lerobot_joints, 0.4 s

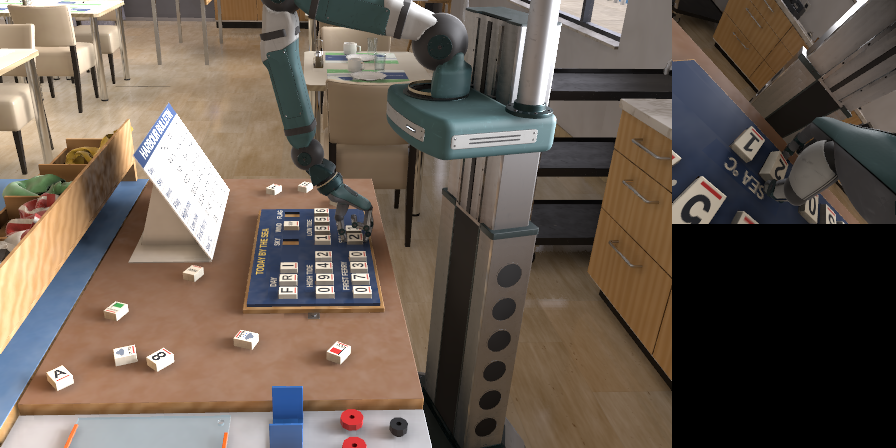R joints 24 68 126 24 168, 206 -75 834, 3 12 -99, -97 26 0, 20, tips 15 23 125, 15 72 125, 6 44 66. Torso joints 820. Base. Camera 635 1239 1540, -25 -86 -44, -96 27 2
{"j1.pos": 24.3, "j2.pos": 68.2, "j3.pos": 126.0, "j4.pos": 23.5, "j5.pos": 168.1, "grip.pos": 21, "thumb_x.pos": 15.5, "thumb_y.pos": 23.1, "thumb_z.pos": 124.6, "index_x.pos": 14.9, "index_y.pos": 71.7, "index_z.pos": 125.5, "middle_x.pos": 6.5, "middle_y.pos": 44.1, "middle_z.pos": 66.4, "t1.pos": 820.3, "forward.pos": 0.0, "left.pos": 0.0, "turn_left.pos": 0.0}

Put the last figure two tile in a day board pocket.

{"j1.pos": 24.7, "j2.pos": 68.5, "j3.pos": 125.6, "j4.pos": 23.5, "j5.pos": 168.1, "grip.pos": 19, "thumb_x.pos": 15.4, "thumb_y.pos": 23.1, "thumb_z.pos": 124.5, "index_x.pos": 14.8, "index_y.pos": 71.3, "index_z.pos": 125.4, "middle_x.pos": 6.5, "middle_y.pos": 44.3, "middle_z.pos": 67.0, "t1.pos": 819.9, "forward.pos": 0.0, "left.pos": 0.0, "turn_left.pos": 0.0}
